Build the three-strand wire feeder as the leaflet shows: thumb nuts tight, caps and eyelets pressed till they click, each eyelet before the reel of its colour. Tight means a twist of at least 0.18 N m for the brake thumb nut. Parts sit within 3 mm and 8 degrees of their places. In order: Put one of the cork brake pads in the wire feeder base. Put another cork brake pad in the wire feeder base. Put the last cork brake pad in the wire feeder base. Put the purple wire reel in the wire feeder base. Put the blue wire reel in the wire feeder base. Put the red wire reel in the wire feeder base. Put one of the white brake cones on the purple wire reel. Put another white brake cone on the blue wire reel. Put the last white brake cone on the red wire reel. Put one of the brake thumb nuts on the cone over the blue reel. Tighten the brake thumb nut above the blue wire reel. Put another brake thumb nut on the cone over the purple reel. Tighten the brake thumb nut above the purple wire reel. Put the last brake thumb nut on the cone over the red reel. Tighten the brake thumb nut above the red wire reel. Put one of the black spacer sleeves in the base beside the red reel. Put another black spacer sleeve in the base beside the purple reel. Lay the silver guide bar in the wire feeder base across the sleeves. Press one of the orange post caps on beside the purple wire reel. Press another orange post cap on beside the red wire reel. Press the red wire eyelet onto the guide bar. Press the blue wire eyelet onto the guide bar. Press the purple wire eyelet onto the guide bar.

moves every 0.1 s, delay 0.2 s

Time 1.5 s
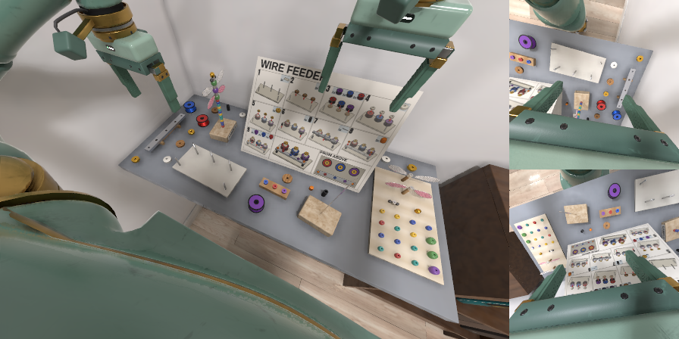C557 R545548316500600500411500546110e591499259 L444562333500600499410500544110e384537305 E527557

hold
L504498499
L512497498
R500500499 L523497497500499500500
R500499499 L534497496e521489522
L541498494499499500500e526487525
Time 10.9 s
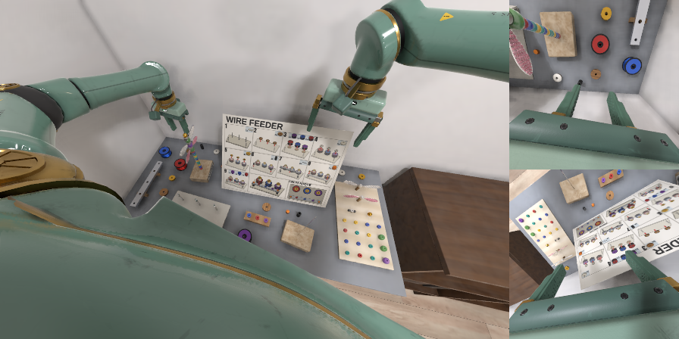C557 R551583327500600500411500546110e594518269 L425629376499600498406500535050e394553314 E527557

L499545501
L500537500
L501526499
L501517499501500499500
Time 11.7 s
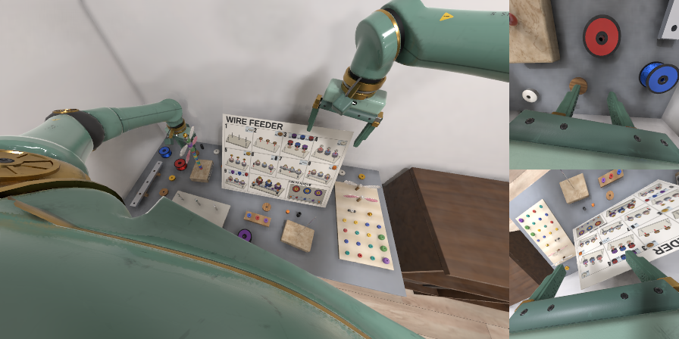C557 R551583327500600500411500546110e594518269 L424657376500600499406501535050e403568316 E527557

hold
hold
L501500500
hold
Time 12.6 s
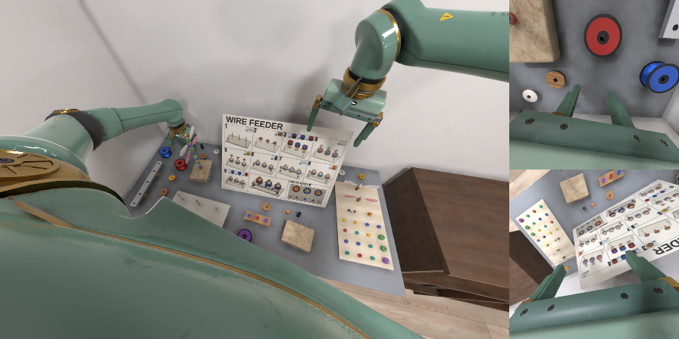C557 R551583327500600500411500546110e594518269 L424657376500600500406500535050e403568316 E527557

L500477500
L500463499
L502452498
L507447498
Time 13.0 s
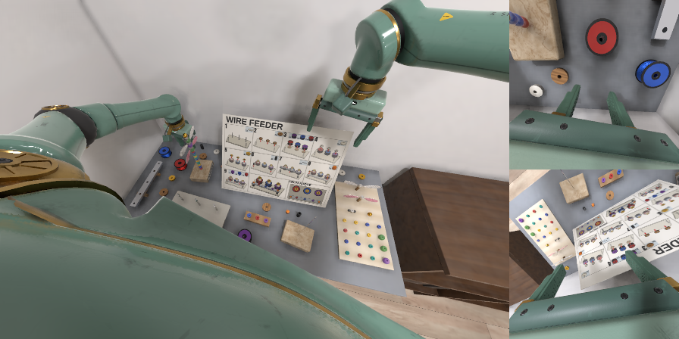C557 R551583327500600500411500546110e594518269 L424650376500600500406500535050e401565316 E527557

L511447498
L514447498
L517448498499501500500
L524451498
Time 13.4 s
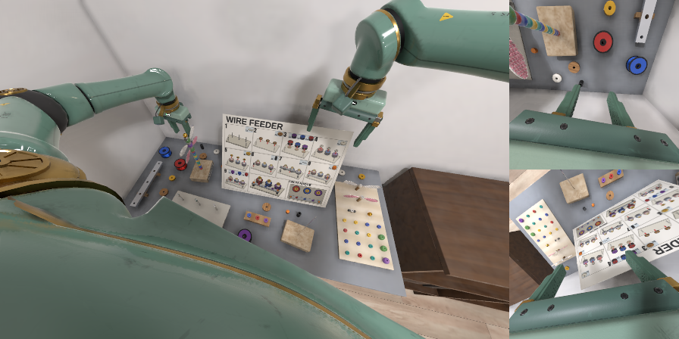C557 R551583327500600500411500546110e594518269 L428627375500600500406500535050e395555314 E527557

L531453498
L537457496499501500500
L541462491
L544467484
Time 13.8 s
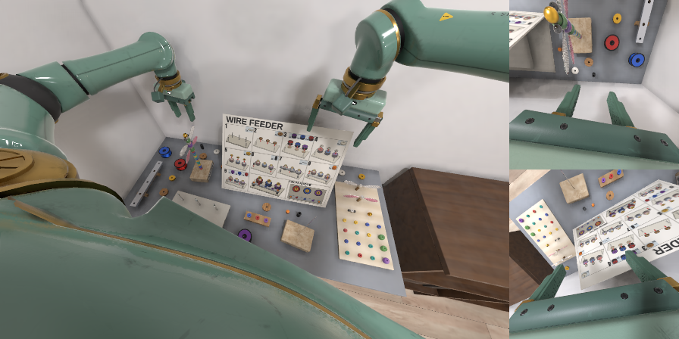C557 R551583327500600500411500546110e594518269 L439606375500600500407500536050e395550316 E527557

L545472478499500500500
L544480470
L540488463
L533499456
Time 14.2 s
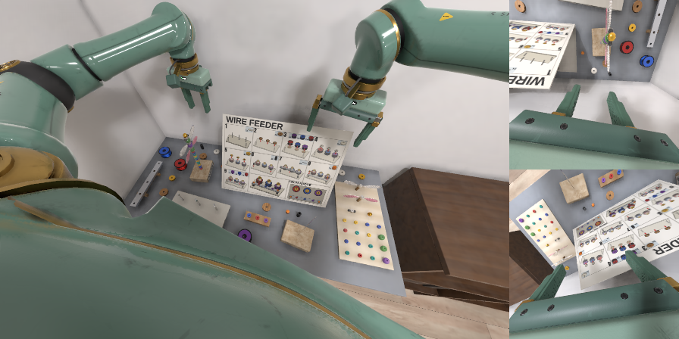C557 R551583327500600500411500546110e594518269 L457593367500600500407500536050e401547321 E527557

L525508451
L518517449
L512524451
L508530454499499499500
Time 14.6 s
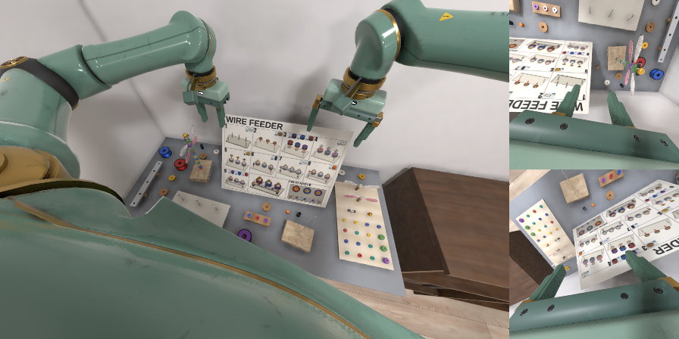C557 R551583327500600500411500546110e594518269 L470594348499600500407499536050e403547323 E527557

L505535458
L503542465
L503546473500500500500
L502544483
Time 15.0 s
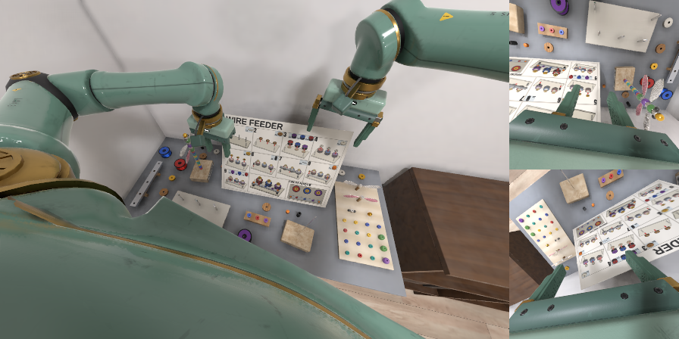C557 R551583327500600500411500546110e594518270 L473608329500600500406500535050e402552321 E527557

L501537490
L501527495
L501517497
L500507499
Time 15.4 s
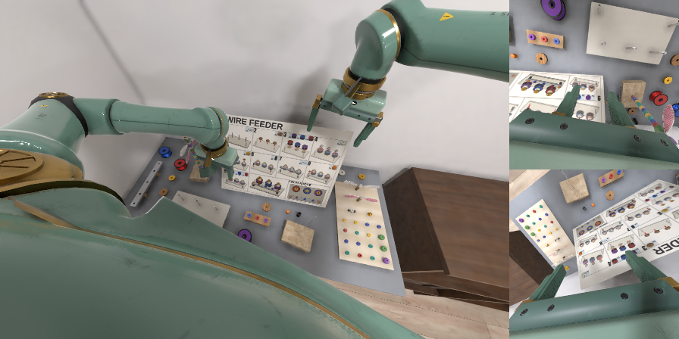C557 R551583327500600500411500546110e594518269 L474626322499600499406500535050e403560319 E527557

L500501499
hold
hold
hold
B494496500
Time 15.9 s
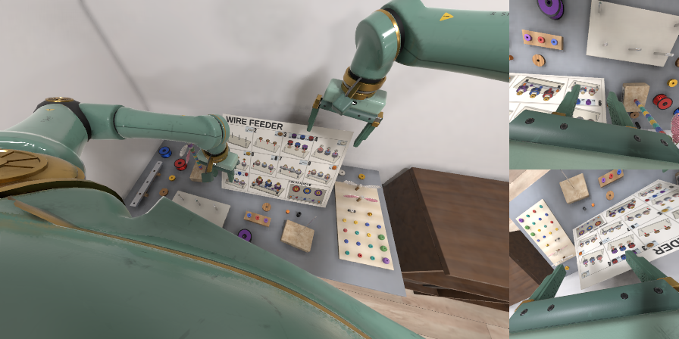C557 R551583327500600500411500546110e594518269 L474629322500600499406500535050e403563318 E527557

L500500500 B483490500
B472484500
B464478500
B460475501
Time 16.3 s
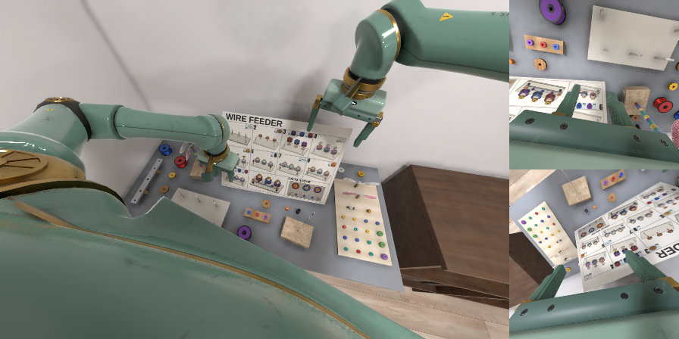C558 R551584326500600500411500546110e594518270 L474629322500600499406500535050e403563319 E527557

B458475501
B461477500
B468481500
B479487501
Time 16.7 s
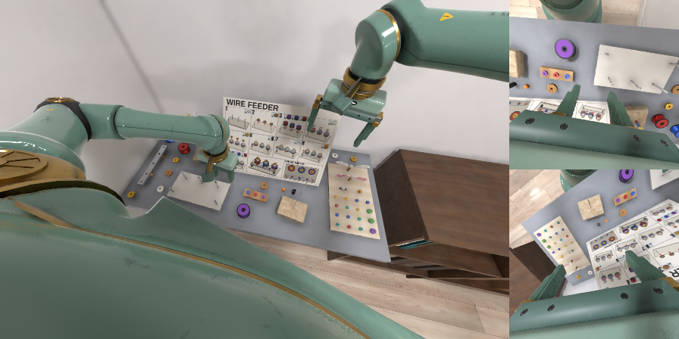C557 R551583327500600500411500546110e594518272 L474629322500600499406500535050e403563321 E527557

B490494500
hold
hold
hold
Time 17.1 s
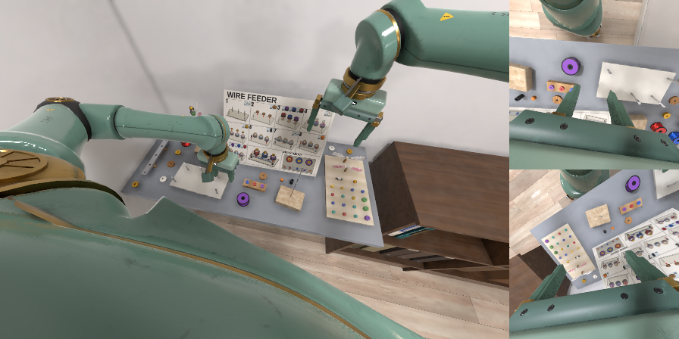C557 R551583327500600500411500546110e594518270 L474629322500600500406500535050e403563319 E527557

hold
hold
hold
L504500502
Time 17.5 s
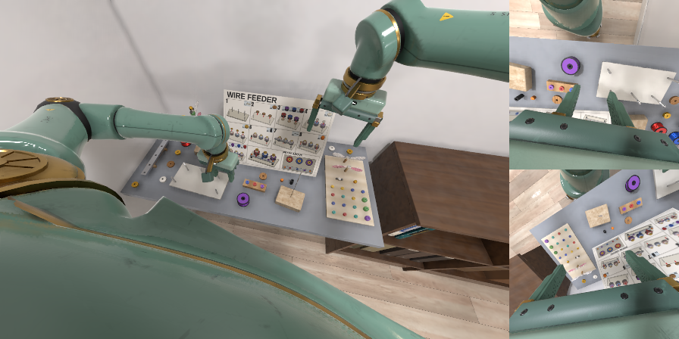C557 R551583327500600500411500546110e594518270 L474629322500600500406500535050e403563319 E527557

L510500505
L519507510
L527515515
L533520518
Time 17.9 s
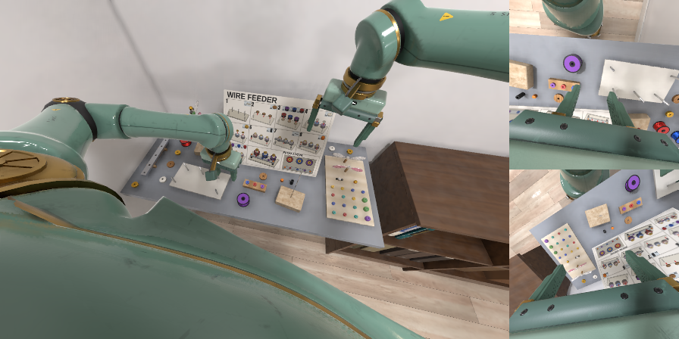C557 R551583327500600500411500546110e595518270 L477630324500600500406500535050e405564320 E527557

L537522519
L539523519
L538524519
L536524519
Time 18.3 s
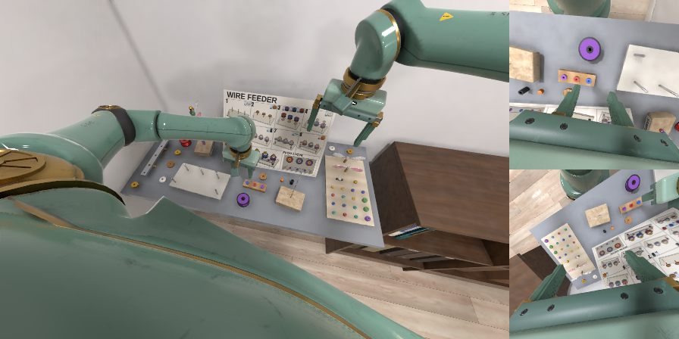C557 R551583327500600500411500546110e594518269 L492639332499600499406500535050e419571324 E527557

L533524517
L525524513
L516523508
L507518505
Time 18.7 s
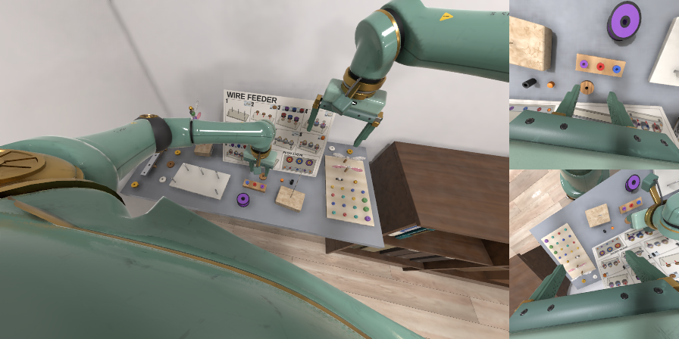C557 R551583327500600500411500546110e594518269 L507650339499600499406500535050e437578325 E527557

L502513502
hold
L500502500
hold
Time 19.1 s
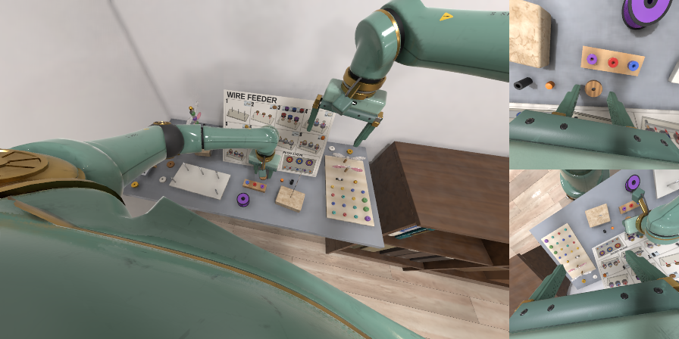C557 R551583327500600500411500546110e594518269 L510657341499600499406500535050e443582323 E527557

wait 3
L499499499
hold
hold
L500500499
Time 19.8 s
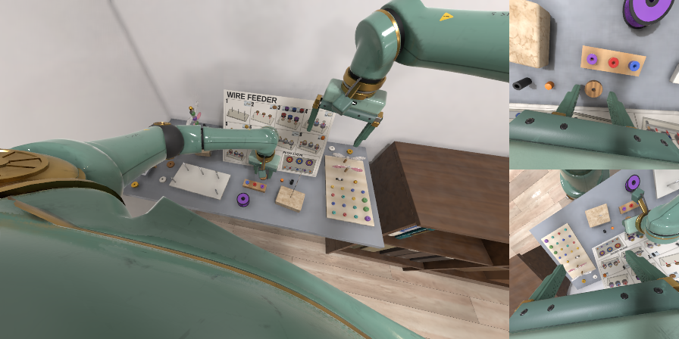C557 R551583327500600500411500546110e594518269 L510657341500600500406500535050e443582323 E527557

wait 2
L500503499
L500507499
L500508499
L500506499
